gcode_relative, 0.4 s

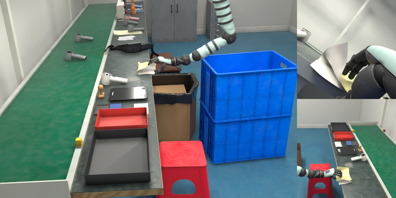R 398 18 4, 75 0 -67, 67 0 75, 44, tips 15 17 124, 23 76 125, 5 76 125, -13 76 122, -34 77 110. Base. Camera 463 2209 792, -1 -91 -42, -100 3 -4

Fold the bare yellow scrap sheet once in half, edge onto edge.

G91 G1 X1.9 Y-0.5 Z2.9 A0.0 B0.0 C0.0 S31.1
M100 (thumb) 0.1 4.6 0.0
M100 (index) -0.6 -6.3 0.0
M100 (middle) 0.0 -5.0 0.0
M100 (ring) 1.6 -7.9 0.0
M100 (little) 0.9 -4.3 0.0
